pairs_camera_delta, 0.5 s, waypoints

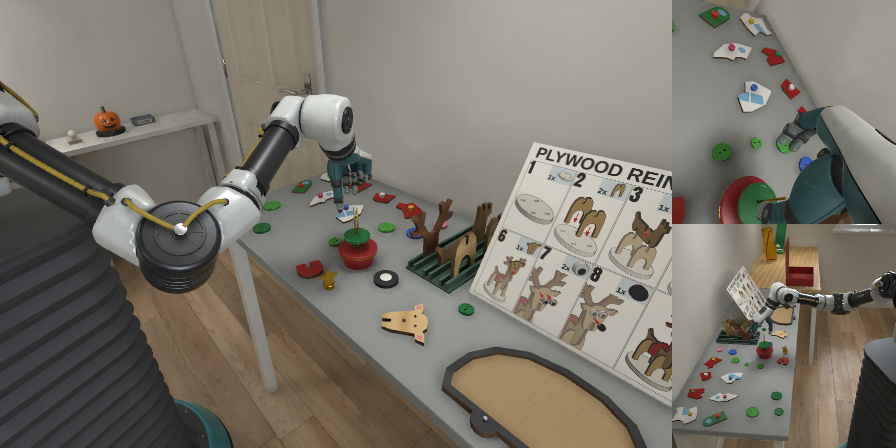R 20 -58 838, 9 87 49, 30 -49 82, 64, tips 15 7 124, 24 86 125, 6 86 125, -10 40 66, -21 39 60. Base. Camera 1297, -8 -87 -50

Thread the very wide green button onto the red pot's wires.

position x=-99 y=-32 z=+173 rotation rx=-3.4 ry=-24.7 rz=-12.2 grip=+1 thumb thumb_x=+0 thumb_y=+0 thumb_z=+0 index index_x=+0 index_y=+0 index_z=+0 middle middle_x=+0 middle_y=+0 middle_z=+0 ring ring_x=+0 ring_y=+0 ring_z=-1 little little_x=+0 little_y=+0 little_z=+0 | base forward=+0 left=+0 turn_left=+0.0
